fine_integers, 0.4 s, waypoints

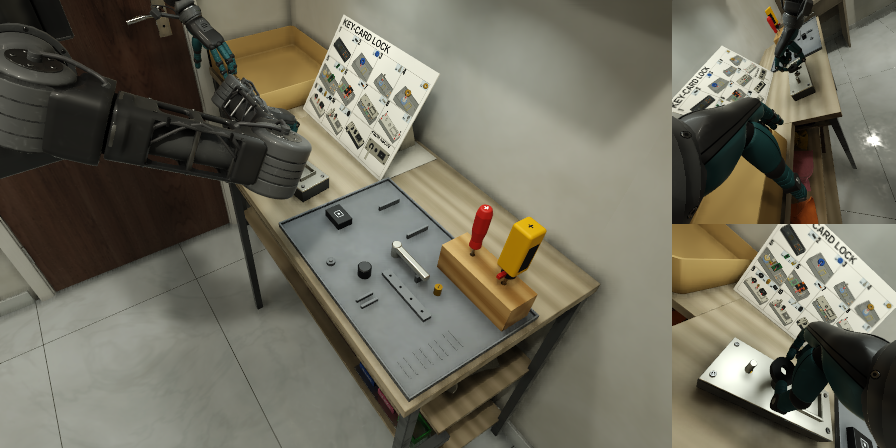R 494 49 77, 6 1 -100, 99 11 6, 24, tips 16 20 107, 17 73 108, 6 45 62, -10 43 56. L 453 394 149, 0 0 -100, -42 91 0, 96, tips 15 12 123, 21 -106 124, 4 -106 125, -13 -107 122. Base. Camera 93 -871 783, 37 60 -71, 85 -53 -1
49395,4878,7656,20630,23126,702,2378,1628,2011,10658,1663,7297,10765,623,4481,6232,-998,4326,5586,45293,39405,14941,6827,-30632,36,9600,1507,1206,12306,2108,-10569,12422,399,-10623,12529,-1252,-10686,12156,0,0,0

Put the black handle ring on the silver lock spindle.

48664,8867,6993,20130,23551,758,839,1708,2558,10493,1770,6601,10493,621,4484,6224,-997,4334,5588,45283,39425,14968,6830,-30637,50,9600,1504,1197,12309,2111,-10565,12424,396,-10618,12530,-1256,-10690,12154,16,1,0
